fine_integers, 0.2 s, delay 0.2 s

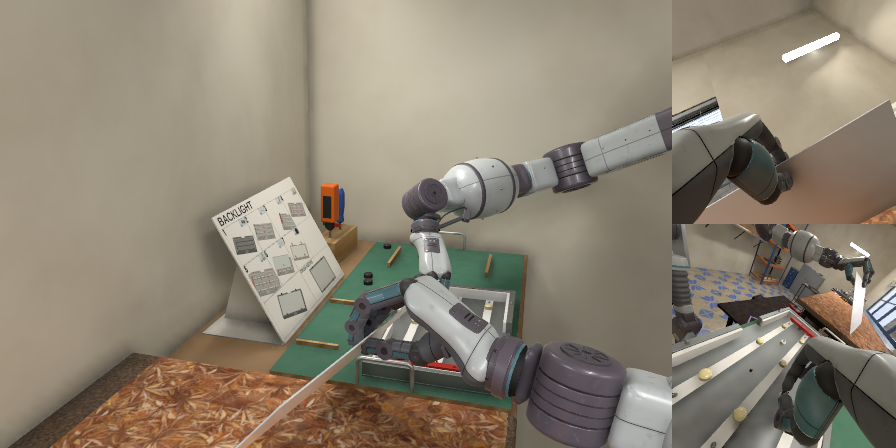R 625 -68 34, 0 0 -100, -25 97 0, 0, tips 24 43 134, 27 71 135, 9 55 83. L 623 520 251, 84 -22 -50, -48 12 -87, 0, tips 22 -46 152, 30 -62 153, 5 -63 152. Base. Camera 444 1195 599, 30 -91 -28, -95 -31 -1
62487,-6831,3356,4028,-31145,-24,0,2412,4280,13359,2707,7054,13543,902,5471,8287,62251,51989,25097,-14042,18129,-10482,0,2161,-4572,15163,2970,-6206,15314,488,-6301,15241,0,0,0

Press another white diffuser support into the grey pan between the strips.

62537,-6867,2465,4032,-31160,-23,37,2443,4605,13232,2707,6853,13443,903,5472,8302,62244,52008,25184,-14015,18099,-10509,0,2484,-7070,14165,2855,-4101,14218,637,-5376,14697,4,8,1
